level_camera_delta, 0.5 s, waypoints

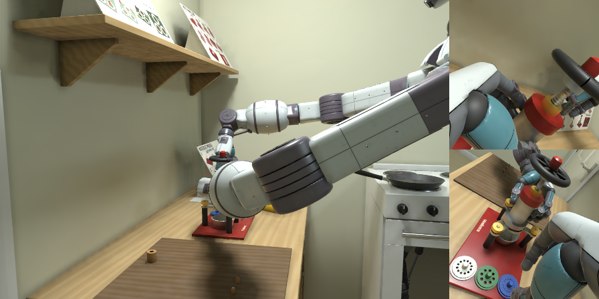R 3 289 1507, 0 100 0, -33 0 -94, 15, tips 22 33 153, 23 83 155, 9 54 93. L -11 306 1311, 41 33 85, 90 0 -43, 42, tips 21 -27 153, 33 -89 154, 9 -90 154. Base. Camera 457, 0 12 99, 100 1 0

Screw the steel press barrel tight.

R501499500500500500499t500500500i500500500m500500500 L499500503499542501486t502471492i499516496m499515495 B500500500
